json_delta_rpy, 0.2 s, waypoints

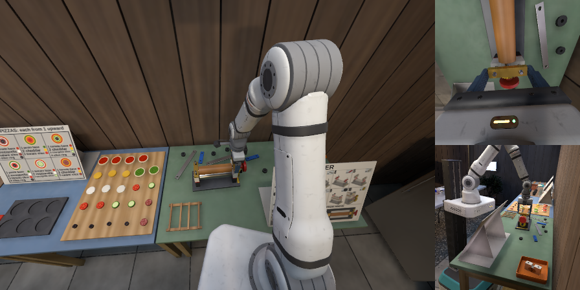R 462 175 143, 0 0 -100, 95 32 0, 84. Base. Camera 0 166 810, 64 13 -76, 20 -98 0

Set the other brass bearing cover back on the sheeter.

{"arm": {"position": {"x": 0.1, "y": 0.1, "z": -4.2}, "grip": 0.67}, "base": {"forward": 0.1, "left": 0.0, "turn_left": 0.0}}
